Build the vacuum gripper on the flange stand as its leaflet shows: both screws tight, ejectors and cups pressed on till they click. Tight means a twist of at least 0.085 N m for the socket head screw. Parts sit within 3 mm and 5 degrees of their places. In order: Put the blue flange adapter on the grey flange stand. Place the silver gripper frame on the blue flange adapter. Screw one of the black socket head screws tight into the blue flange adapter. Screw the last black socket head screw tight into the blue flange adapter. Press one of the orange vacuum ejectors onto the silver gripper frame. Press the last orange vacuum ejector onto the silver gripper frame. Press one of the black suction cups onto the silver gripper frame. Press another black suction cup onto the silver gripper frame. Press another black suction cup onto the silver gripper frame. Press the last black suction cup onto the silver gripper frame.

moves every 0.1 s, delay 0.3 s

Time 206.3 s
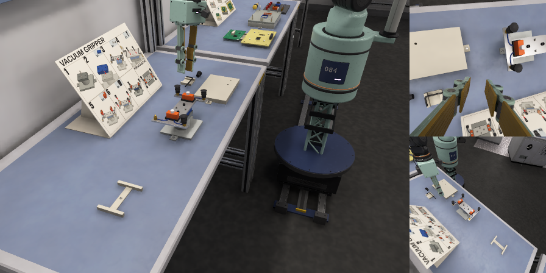C536 R483630554494598480435481426037e568469603

R513513550490525493500
R513515548489524492500
R512518548488524491500
R512521549487525489500
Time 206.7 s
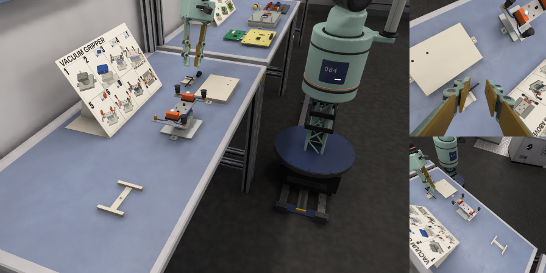C536 R489635577489594467411476461037e568463621

R510522548487525488500
R507524541487524488500
R505524528488520490500
R501520511493513493500
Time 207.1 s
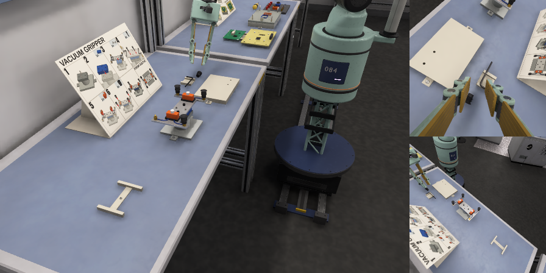C536 R494643599486587453401485502037e563464639

R499515499497506496500
R499507496
hold
hold
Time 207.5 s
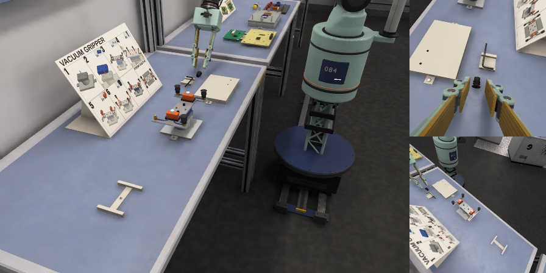C536 R496652608483581444404500529037e554473653

hold
R500510497
R501517494
R500514494
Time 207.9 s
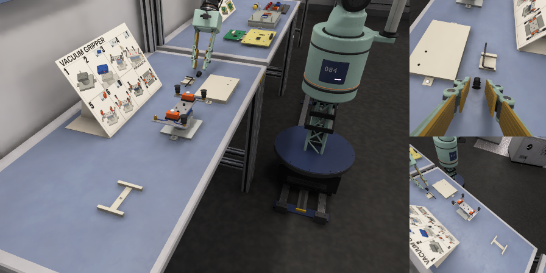C536 R496653608484581444404501529037e552474653

R501504497
hold
hold
hold
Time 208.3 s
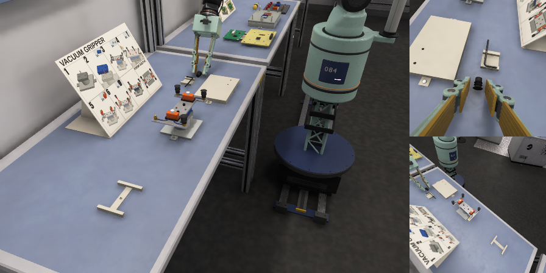C536 R496658606484581444404501529037e549478651

R500500500500500500463
hold
hold
hold
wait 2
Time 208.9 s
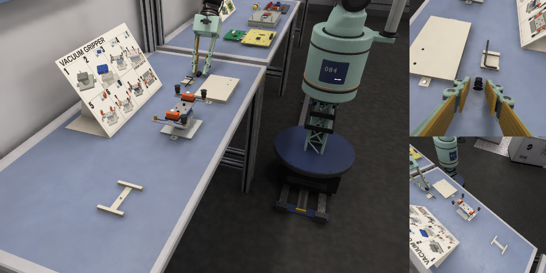C536 R496658605484581444404501529034e549478651

R501497500
R501490501
R501484502
R501483503
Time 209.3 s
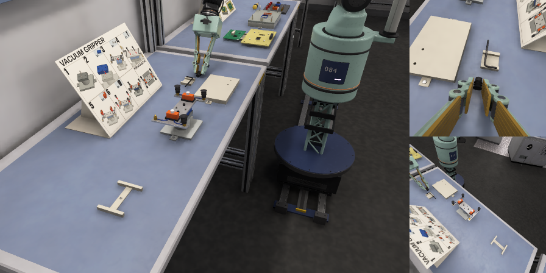C536 R496658605484581444404501529021e549478651

R501487502
R500493501
hold
R500501500
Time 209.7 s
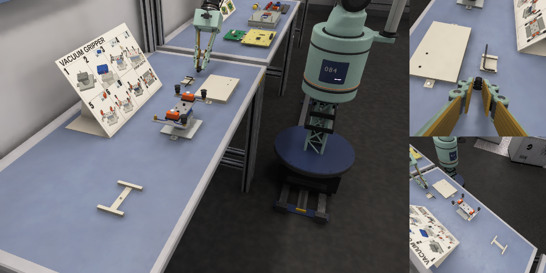C536 R496651606483581444404500529021e553473652

hold
R499496496501496502500
R497490490502489506500
R494482478503480510500
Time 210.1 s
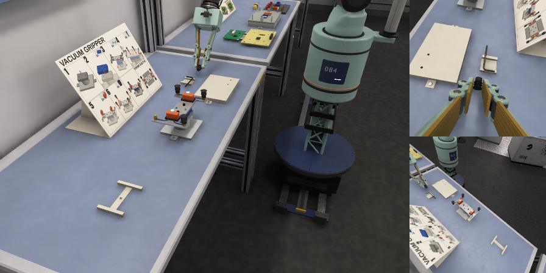C536 R496651607484581444404501529021e554472652

R490475465503472515500
R487473457502466518500
R485474453501464520500
R484477451500464521500
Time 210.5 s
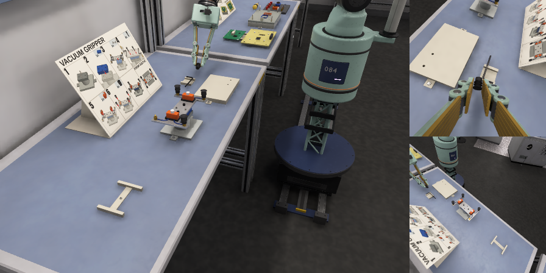C536 R494645600487582444401488506021e556470649

R485478450499464522500
R484480448498465522500
R484482446497465522500
R485484444496465522500
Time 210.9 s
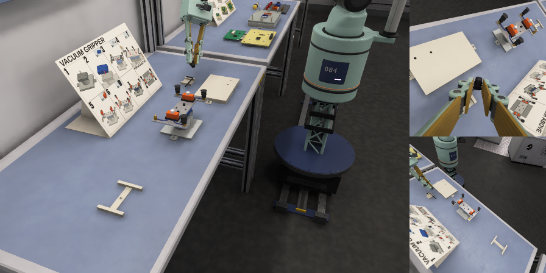C536 R487634579494582442420462453021e559468637

R485485443495466522500
R485486443494467522500
R484488445493467523500
R483490446492467524500
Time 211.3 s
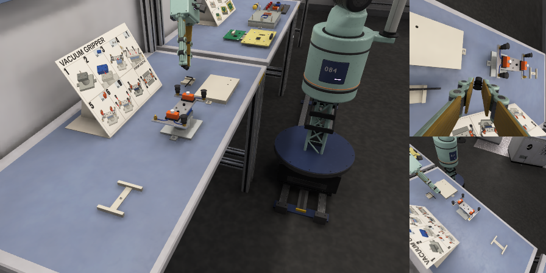C536 R480626556501580440472443423021e558471626

R483492445492467524500
R483496444491467524500
R483498442490468525500
R483500442489468526500
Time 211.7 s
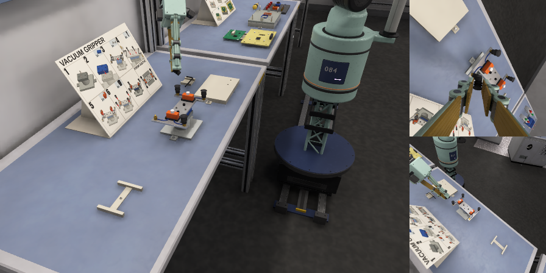C536 R472621531507578438534439428021e554479614

R483502443488468526500
R484505446487469526500
R486509452486469526500
R489513459486471525500
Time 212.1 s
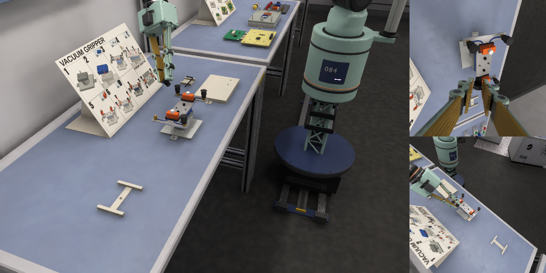C536 R465620506513575435584457466021e547493601

R492518469486474523500
R495519481488481518500
R497518491492490510500
R499513498496497505500
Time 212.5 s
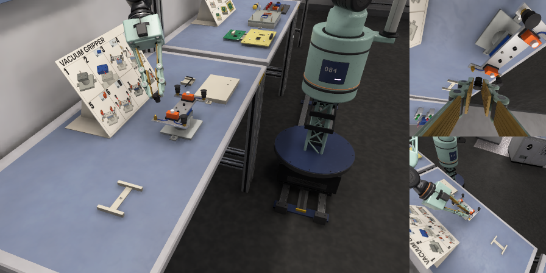C536 R459624487519571432598490517021e540511590

R500507501498500502500
R500501501
hold
hold
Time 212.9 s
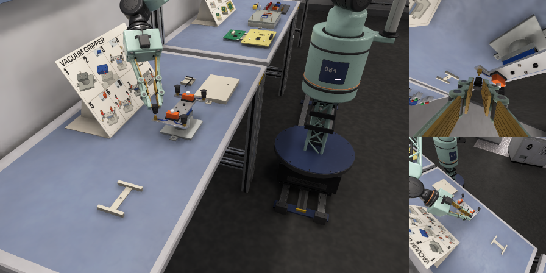C536 R458631483519567428595507532021e536521587

R500503499501500500500
R500504498
R500505498
R499505500
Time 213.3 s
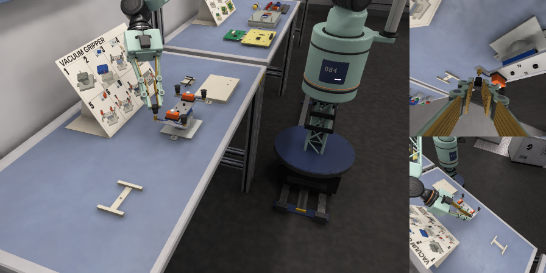C536 R458631483519567428595507531021e536520588

R500506500
R501507500
R501508499
R501506500
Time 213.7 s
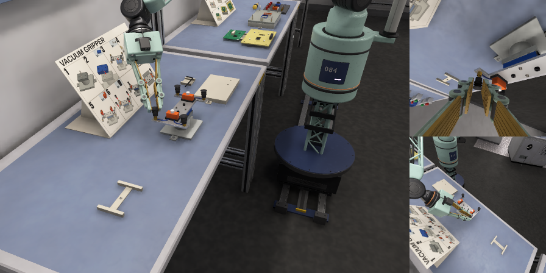C536 R458633483519567429595507531021e536522587

hold
hold
R502504500
R501502500
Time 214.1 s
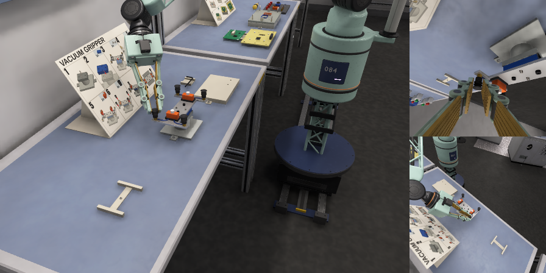C536 R458634483519567428595507531021e535523587

hold
hold
R502502500501499500515
R502502500501499500511
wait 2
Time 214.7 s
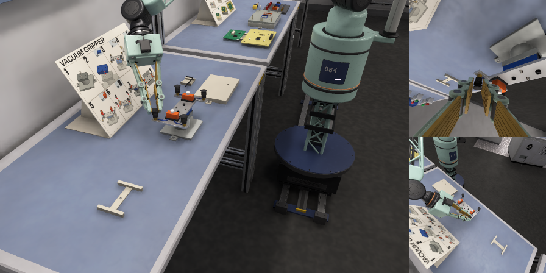C536 R458634483519567428595507531021e535523587

R499495500
R499486499
R499476500
R500468500
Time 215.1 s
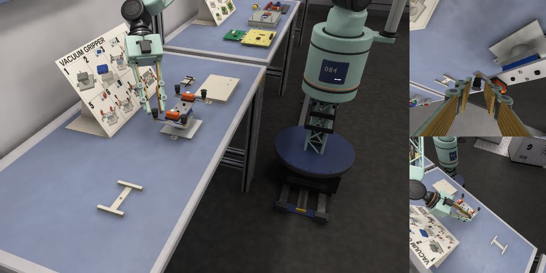C536 R458635483519568429595507532032e535523587

R500465500
R500466500
R500469500
R500473500
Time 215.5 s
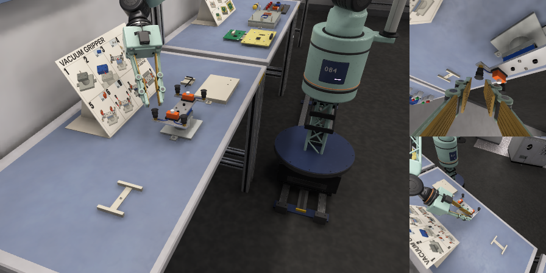C536 R458625483519568429595507531032e537518588

R500482500
R500492501
hold
hold
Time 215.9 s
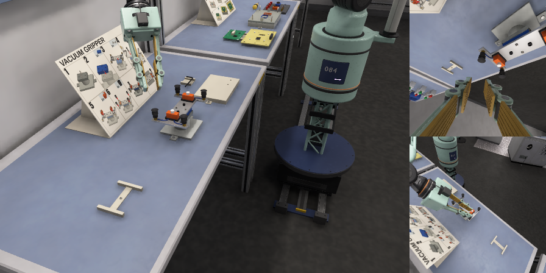C536 R458611483519568429595507531032e540511589

hold
hold
hold
hold
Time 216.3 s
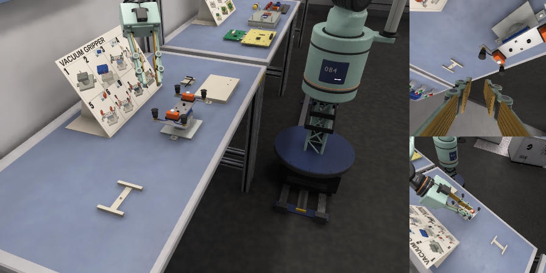C536 R458609483519568429595507532032e541510589

hold
hold
hold
hold
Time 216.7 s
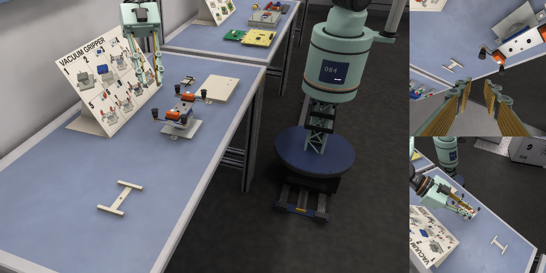C536 R458609483519568429595507532032e540510589

hold
hold
hold
hold
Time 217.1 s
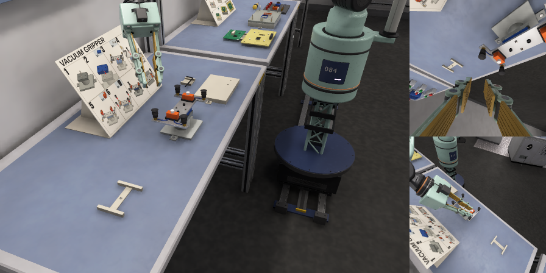C536 R458609483519568429595507532032e540510589

done
